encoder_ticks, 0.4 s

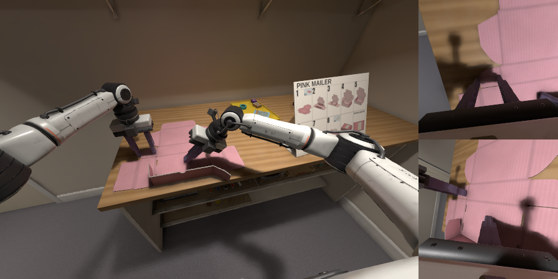R joints 69 36 -72 95 -97 59 -123, 540 -28 837, 23 57 -79, 0 -81 -59, 0. L joints 85 12 -81 44 84 -90 30, 623 134 834, 1 -6 -100, -2 -100 6, 51. Torso joints 280. Base. Head -14 40. Camera 150 -21 1259, 74 -19 -64, -25 -97 0
2830,2461,1225,3128,940,2719,652,0,3018,2187,1128,2549,2999,1020,2394,51,280,0,0,2048,1886,2505

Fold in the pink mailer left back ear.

2820,2453,1214,3120,938,2719,650,0,3022,2173,1135,2533,3006,1018,2392,50,279,0,0,2048,1886,2505
